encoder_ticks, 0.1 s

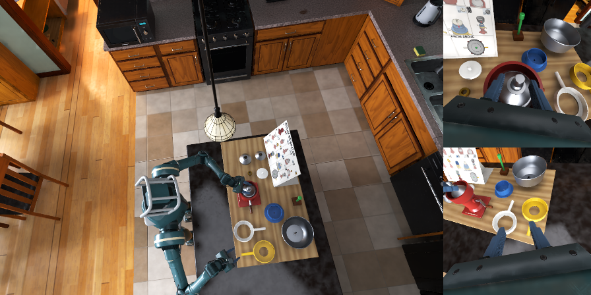R joints 11 65 23 127 -97 87 7, 422 -344 1219, 64 30 -70, 42 -91 -1, 49. L joints 57 25 -51 105 -148 80 38, 584 58 1131, 71 -26 -66, -35 -94 0, 52. Torso joints 508. Base. Camera 446 -385 2900, 0 41 -91, 99 -15 -7
2173,2785,2313,3491,941,3043,2124,49,2696,2328,1467,3238,370,2953,2476,52,508,0,0,2048

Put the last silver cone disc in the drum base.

2173,2784,2315,3492,941,3043,2124,49,2717,2333,1481,3258,392,2985,2477,52,508,0,0,2048
